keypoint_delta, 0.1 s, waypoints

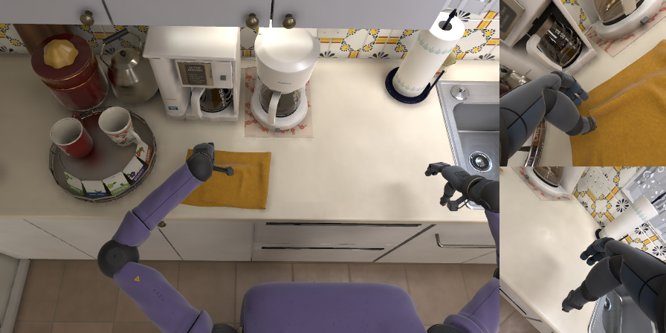R 542 975 393, 0 100 0, -16 0 99, 75, tips 17 -5 106, 26 85 107, 7 85 107. L -113 1059 505, 0 100 1, 9 1 -100, 35, tips 17 -15 106, 26 -65 106, 7 -65 106. Camera 1114, 1 91 42, 100 -1 0

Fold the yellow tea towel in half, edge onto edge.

R501501500501500496499500505t500500500i500500500m500501500 L499524504494500504504500495t500499500i500500500m500500500
